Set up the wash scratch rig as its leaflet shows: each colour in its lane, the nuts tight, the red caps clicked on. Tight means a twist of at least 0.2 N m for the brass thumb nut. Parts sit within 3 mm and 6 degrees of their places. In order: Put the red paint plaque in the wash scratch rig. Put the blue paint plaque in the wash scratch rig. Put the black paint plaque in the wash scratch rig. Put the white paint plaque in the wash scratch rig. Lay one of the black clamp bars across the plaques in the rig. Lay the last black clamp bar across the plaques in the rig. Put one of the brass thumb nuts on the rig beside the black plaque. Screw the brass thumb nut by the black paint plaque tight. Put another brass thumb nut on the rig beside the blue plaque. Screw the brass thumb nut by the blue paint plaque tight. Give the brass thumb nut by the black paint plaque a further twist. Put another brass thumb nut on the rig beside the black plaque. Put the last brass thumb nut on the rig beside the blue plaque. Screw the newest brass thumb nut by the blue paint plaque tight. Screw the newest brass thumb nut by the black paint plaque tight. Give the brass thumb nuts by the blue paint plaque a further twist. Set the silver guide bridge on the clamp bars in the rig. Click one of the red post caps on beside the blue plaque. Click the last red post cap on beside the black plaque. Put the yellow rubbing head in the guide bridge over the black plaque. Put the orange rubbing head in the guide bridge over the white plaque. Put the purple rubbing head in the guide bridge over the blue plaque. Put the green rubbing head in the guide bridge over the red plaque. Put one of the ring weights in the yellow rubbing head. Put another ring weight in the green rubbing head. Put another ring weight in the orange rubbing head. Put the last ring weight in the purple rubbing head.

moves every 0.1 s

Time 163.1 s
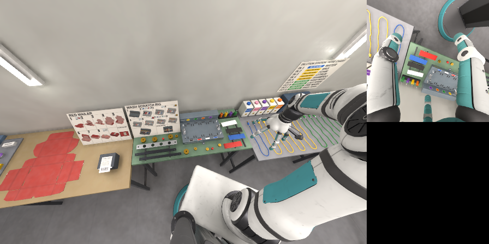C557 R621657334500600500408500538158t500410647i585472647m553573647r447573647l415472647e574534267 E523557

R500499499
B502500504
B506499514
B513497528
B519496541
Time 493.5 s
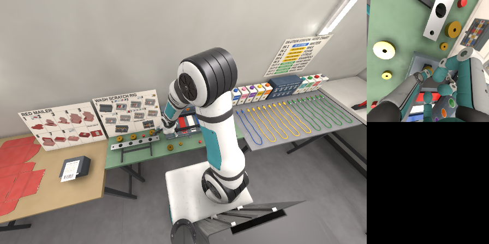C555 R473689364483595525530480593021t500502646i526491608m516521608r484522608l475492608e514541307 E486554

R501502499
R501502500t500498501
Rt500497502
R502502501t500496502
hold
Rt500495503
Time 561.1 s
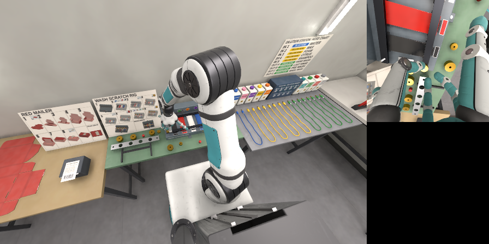C555 R480679366500600500451500413030t500477646i610464632m513519646r486519646l387463629e517541309 E486554

R516499500500518500500
R517500500500518500500i504499497
R518499500500518500500
R518499499500518500500i502499498
R518499498500519500500
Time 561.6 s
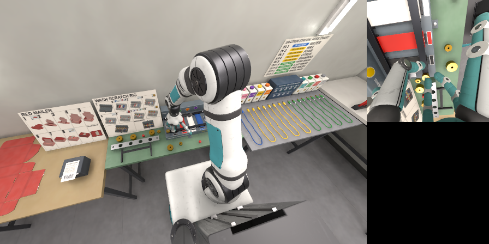C555 R488679367499600500427499432030t500477646i613463629m513519646r486519646l387463629e521539308 E486554

R518498498500519500500
R518498499500518500500
R518499500500518500500
R518499500500518500500
R518499499500518500500
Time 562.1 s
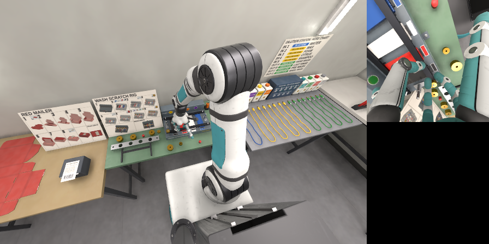C555 R498679366499600500406499465030t500477646i613463629m513519646r486519646l387463629e525538307 E486554

R518499498500518500500
R518500498500518500500
R517500498501518500500
R517500498501518500500
R517499498500518500500
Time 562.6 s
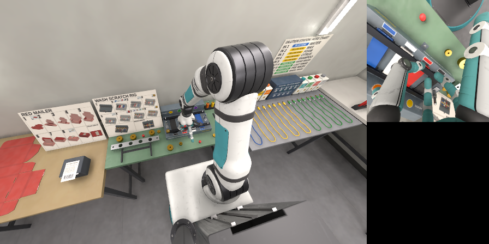C555 R507679366499600501400499499030t500477646i613463629m513519646r486519646l387463629e528537306 E486554

R517499498500518500500
R518499499500518500500
R518499499500518500500
R518499499500519500500
R518500499500518500500
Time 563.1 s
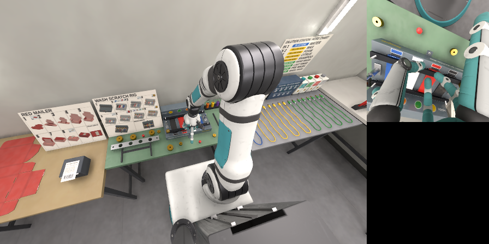C555 R516679366499600501406498533030t500477646i613463629m513519646r486519646l387463629e532536305 E486554

R517500499500518500500
R517500498500518500500
R517500498500518500500
R518500498500518500500
R518501499500518500500
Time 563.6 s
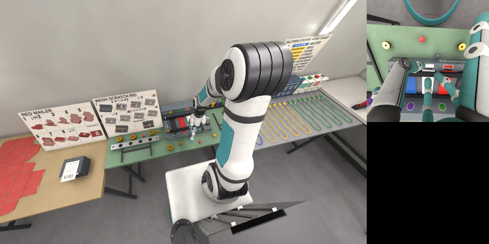C555 R525680365499600501422498563030t500477646i613463629m513519646r486519646l387463629e535536304 E486554

R519501499500519500500
R518500499500519500500
R517499499500518500500
R516499498500518500500
R516500498501518500500
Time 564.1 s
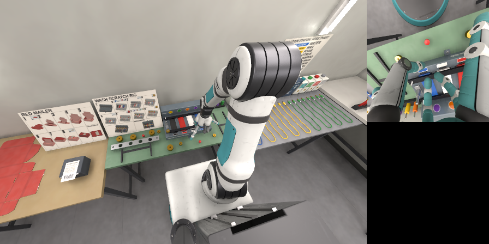C555 R533680365499600501446498584030t500477646i613463629m513519646r486519646l387463629e538535304 E486554

R516501499501518500500
R517503499500517500500
R525511498500511500500
R534519497500505500500
R538525497
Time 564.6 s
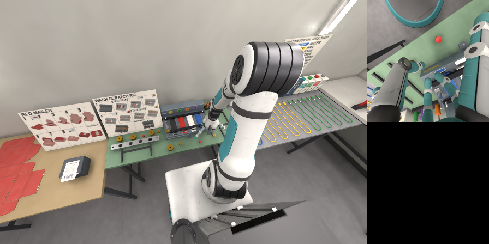C555 R547686365499600502469498595030t500477646i613463629m513519646r486519646l387463629e542537308 E486554

R536528498
R525528499
R513526500
R504520500
R500513500
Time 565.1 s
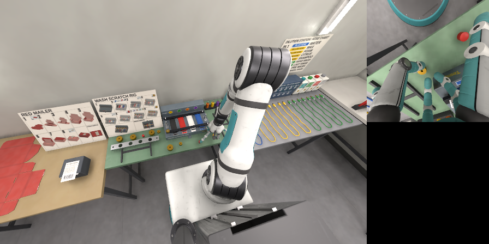C555 R556700364499600502468498595030t500477646i613463629m513519646r486519646l387463629e549544320 E486554

R500506499
hold
R500499499
hold
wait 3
R499499499
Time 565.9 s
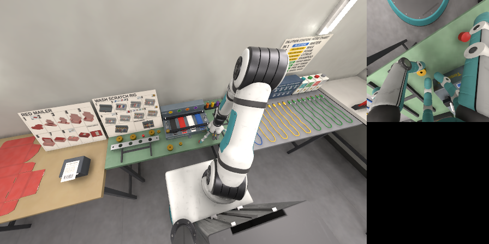C555 R556701365499600502468498595030t500477646i613463629m513519646r486519646l387463629e549545322 E486554

hold
hold
hold
R502500500500498500500
R504501501500496500500
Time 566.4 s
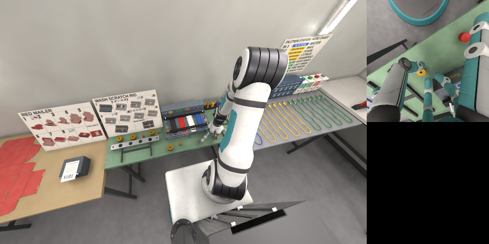C555 R556701365499600502467498594030t500477646i613463629m513519646r486519646l387463629e549545322 E486554

R506502502500494500500
R507502502499492500500
R508503502499490500500
R508503502499489499500
R507502502500491499500
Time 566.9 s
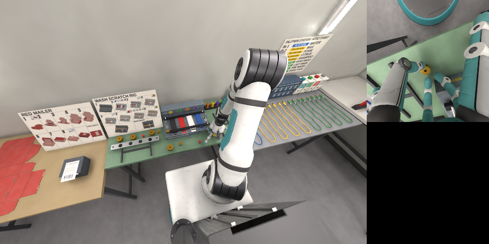C555 R560703366500600500451500587030t500477646i613463629m513519646r486519646l387463629e551547324 E486554

R505500502500493500500
R504500500500495500500
R503500500500496500500
hold
hold
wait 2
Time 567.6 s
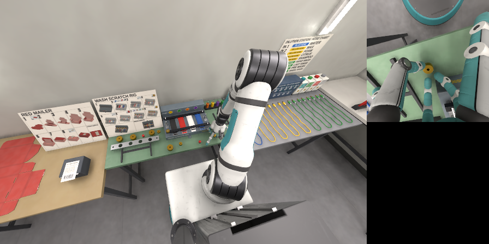C555 R561703367499600500445500583030t500477646i613463629m513519646r486519646l387463629e552548325 E486554

R500501498
R500502498
R501503499
R501503499
R500503499
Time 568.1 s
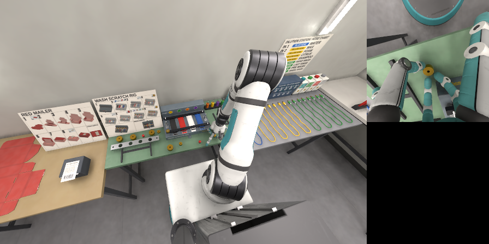C555 R561705367499600500445500583030t500477646i613463629m513519646r486519646l387463629e552549326 E486554

R500503499
R501504499
R501504499
R500504499
R499504499
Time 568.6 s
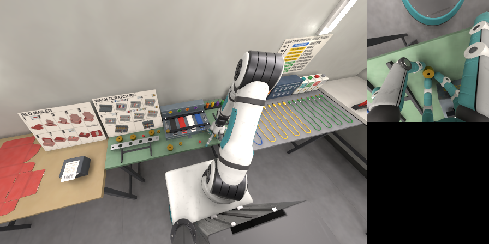C555 R561707367500600500445500583030t500477646i613463629m513519646r486519646l387463629e553550328 E486554

R500499499
R500499499t500499501
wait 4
Rt500501500
Rt500505500m498497500r502497500
Rr503496500
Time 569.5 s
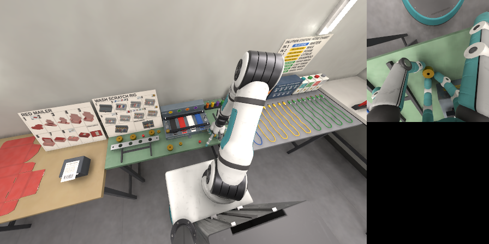C555 R561707367500600500445500583029t500478647i613463629m513519646r486519646l387463629e553550328 E486554

R500500500t500505500m498496500
Rt500501500m501500500r503496500
Rt500502499m500499499r500499499
Rt500506497i499501501m497496498r502497498l501500501
Rt500510495i496502504m495493496r504494496l504501504
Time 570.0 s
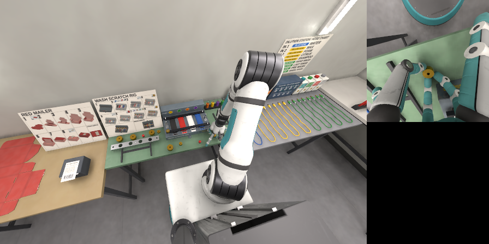C555 R561707367500600500445500583023t500481647i612464630m512517646r489516646l388463630e553550328 E486554

Rt500512494i493502506m494492495r506492495l507503506
Rl507503506
Ri494502505l506502505
Ri494502505m495493496l506502505
Ri494502505l506502504
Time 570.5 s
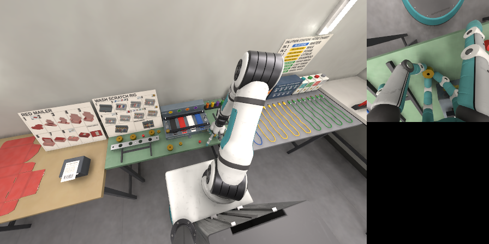C555 R561707367500600500445500583022t500482646i604466637m511516646r489515646l397467637e553550328 E486554

Ri494502504l506502504
hold
Ri499500501l505501503
R500495499i497501502l505501503
R500489498
R501481498i498501501
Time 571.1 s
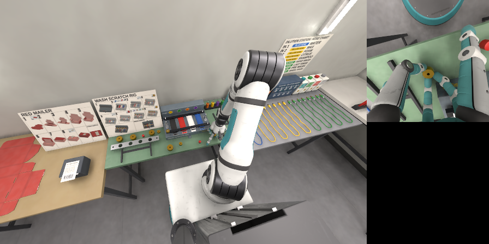C555 R561705367499600500445500583022t500482646i597468641m511516646r489515646l405469643e552549326 E486554

R501474500i499500501l502501501
R499471502500503500500i499500501
R497470505500506500500
R495470508500509500500i502500499l502501501
R492471510500511500500
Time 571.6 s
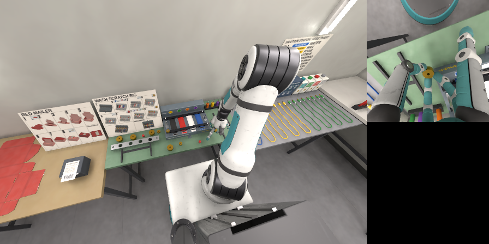C555 R560690369500600501452499588022t500482646i596468642m511516646r489515646l407470644e549541315 E486554

R488478515499512500500
R485485520499511500500
R482492524500510501500
R481496525500510501500
R484501522500508500500
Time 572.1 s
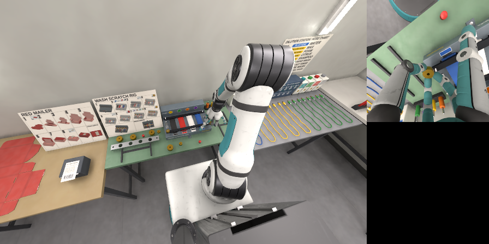C555 R551683380500600500471500596022t500482646i599468641m511516646r489515646l408470644e545541316 E486554

R488504517501506500500
R494506509
R498507502
R500505499
hold
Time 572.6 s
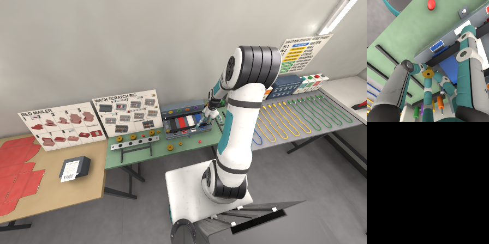C555 R548686385500600500476500597022t500482646i599468641m511516646r489516646l408470644e543544321 E486554

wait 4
R502499499
hold
hold
hold
R501500500
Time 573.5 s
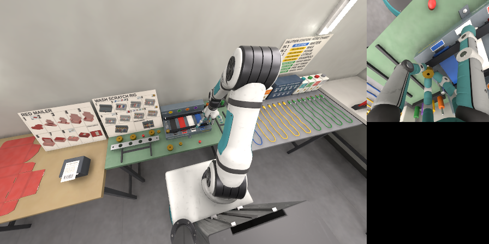C555 R548686385500600500476499597022t500482646i599468641m511516646r489516646l408470644e544544321 E486554

R503501501
R503502501
R501502500
R500501499
hold
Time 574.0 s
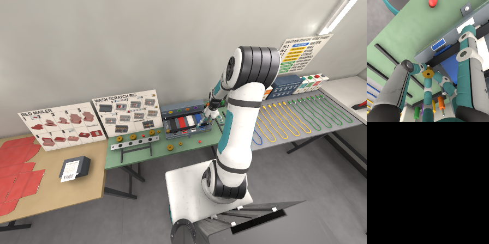C555 R549687386500600500476499597022t500482646i599468641m511516646r489516646l408470644e544545322 E486554

hold
R500499498
R499500498
R498500498
R499500499
R501501499500501500500
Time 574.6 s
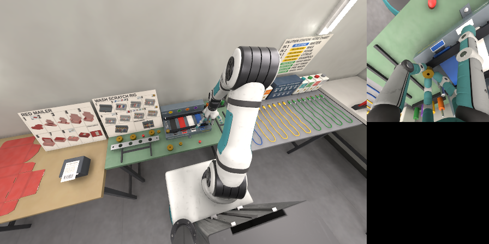C555 R548688385500600500476499597022t500482646i599468641m511516646r489515646l408470644e544545322 E486554

R501502499
R500502499
R500502499
hold
R501501499
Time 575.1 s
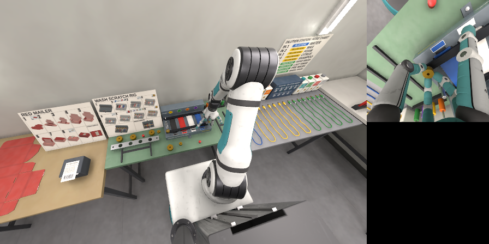C555 R548689385500600500477500597022t500482646i599468641m511516646r489515646l408470644e544545323 E486554

R500501500
R500502500
R500502500
R500502500
R500502500
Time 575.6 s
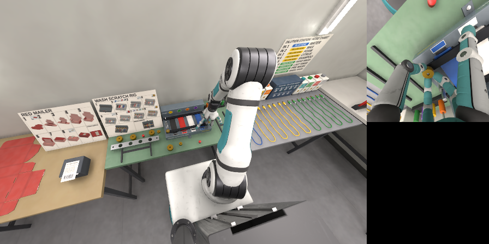C555 R548690385500600500477500597022t500482646i599468641m511516646r489515646l408470644e544546324 E486554

hold
R500499499
hold
R500499500
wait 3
Rt500510495m496494497r505493496l501500500
Rt500504498m498497499r502497498
Rt500499500m500501500r500501500l499500500
Rl499500500
Rm501501500r500501500
Rt500500499m501501500r499501500
Rt500499499m502502500r499502500
Rt500499499m501501500
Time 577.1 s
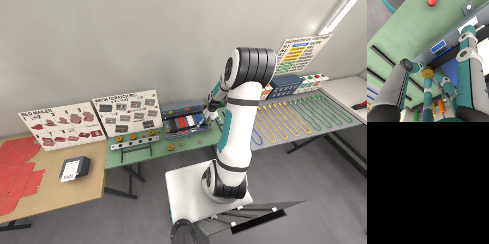C555 R548691385500600500477500597027t500479646i599468641m512518646r488517646l408470644e544546324 E486554

Rt500499500r499501500
hold
hold
R501492499t500497500i505498497m501501500r498502500l493498496
R501483500t500493500i506498496m504505500r496505500l488496493
R503478500500501500500t500490500i510496492m506508500r494508500l485495489
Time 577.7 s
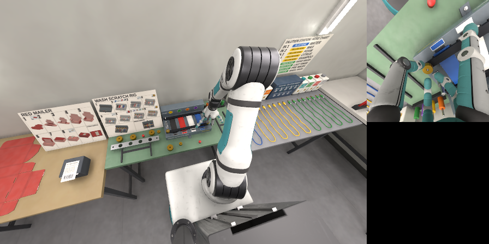C555 R548686386500600500477499597035t500474646i603467638m514520646r485520646l400468640e544545322 E486554

R506479499501504500500t500489500m507510500r493510500l487496490
R507486499502509499500t500489500i508497493m508510501r493510501
R506493499503513498500t500489500m508510501r493510501l493498494
R506496500503514498500t500489500i504499496m508510500r493510500l496498496
R506496500503514499500t500488500m507510500r493510500l497499497
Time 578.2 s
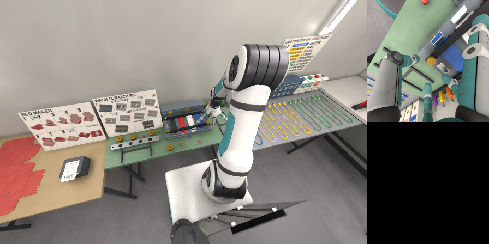C555 R552681386502600505497495600070t500457647i611464631m525535646r475535647l389464630e544541316 E486554

R507496500504515499500t500488500m507510500r493510500
R507497499504515498500t500488500i503499497m507510500r493510500
R507497500504515498500t500489500i503499498m507510500r493510500
R507497501504515498500t500489500m507510500r493510500
R508498500503515498500t500489500m507510500r493510500
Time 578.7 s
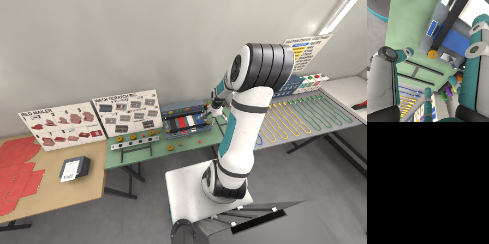C555 R555679387508599510525488596105t500439647i612464630m535549647r465549647l388464629e544540314 E486554

R508498500503514499500t500489500m507510500r493510500
R508498500504514499500t500488500m507510500r493510500
R508499500504515498500t500488500m507510500r493510500
R508498501504515498500t500488500m507509500r493510500
R508498501503515498500t500489500m507509500r493510500
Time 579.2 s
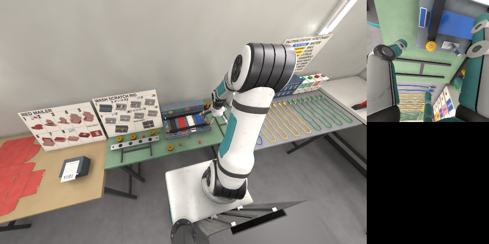C555 R560679388514598514550481584142t500420647i612463629m546564647r454564647l388464629e544540313 E486554

R508498500503515498500t500491500m507509499r493509499
R508499499504514498500t500493500m506508499r494507499
R508498499504514498500t500494500m504505500
R508498500504515498500
R507498500504515499500
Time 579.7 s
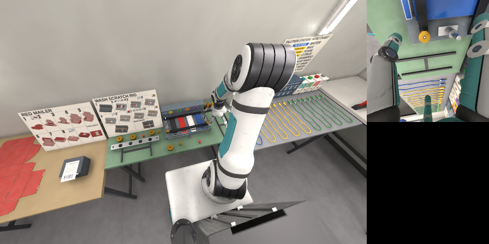C555 R564678388521596516571474566158t500410647i612463629m553573646r447573646l388464629e544540313 E486554

R506499500503515499500
R506499500503515498500
R505501501503514498500
R506505501503510499500
R507510500502505499500
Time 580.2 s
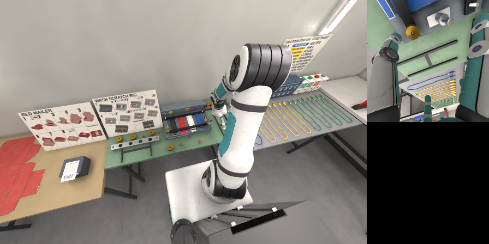C555 R567680389527595515583469546158t500410647i612463629m553573647r447573646l388464629e544541315 E486554

R505511499
R502509499
R501505499
hold
hold
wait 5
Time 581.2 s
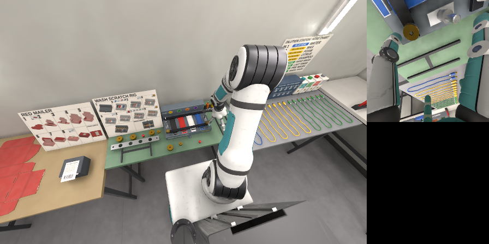C555 R568684389528595515583469546158t500410647i612463629m553573647r447573646l388464629e545543318 E486554

R500500501500501500500
R499501504
R498501505
R497500503
R496500502
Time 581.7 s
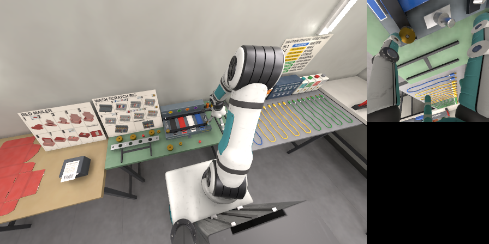C555 R567684391528595515584469545158t500410647i612463629m553573647r447573646l388464629e544543320 E486554

R494500503
R493499503501501500500
R494499504t500501500
R495499505t500502500
R496499505
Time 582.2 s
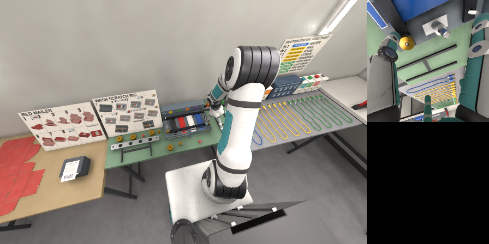C555 R564684392528595515583468545158t500407645i612463629m553573647r447573646l388464629e543544321 E486554

R497498506t500504501
R498498506
R499499506t500505502
R500499507t500506503
R502499507t500507503
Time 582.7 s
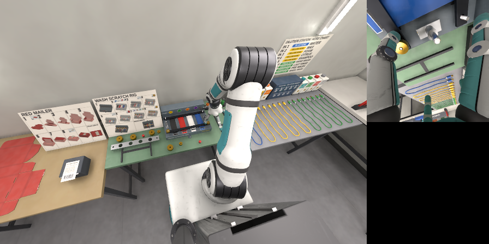C555 R563684395528595515584469545158t500407645i612463629m553573647r447573646l388464629e542545322 E486554

R503500507
R504500506t500508503
R505499505t500509503
R507499503t500509503
R508499502t500509503
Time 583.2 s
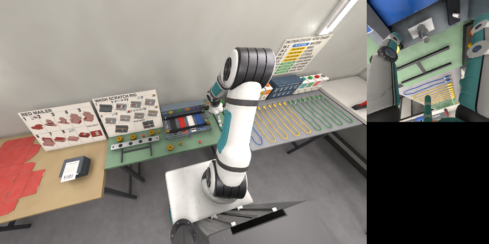C555 R564684399528595515584469544158t500409646i612463629m553573647r447573646l388464629e543546324 E486554

R508499500
R509498499
R508499498t500502501
R507500496t500500501
R507500495t500499500
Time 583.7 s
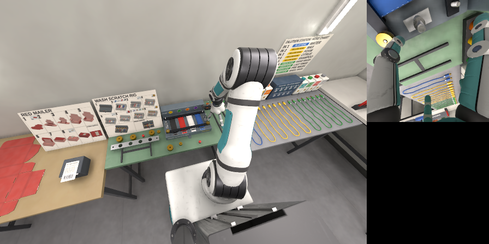C555 R568684399528595515585468543158t500416649i612463629m553573647r447573646l388464629e544546324 E486554

R507500495t500497499
R506500495t500496498
R505500494t500494498
R504500493t500494498
R503500493t500493497
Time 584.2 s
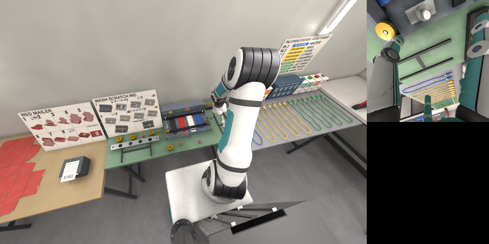C555 R570684397528595515584468544158t500414648i612463629m553573647r447573646l388464629e545546323 E486554

R502500492t500493497
R501500491t500492497
R499500491t500492497
R497501492t500491496
R495501492t500490496
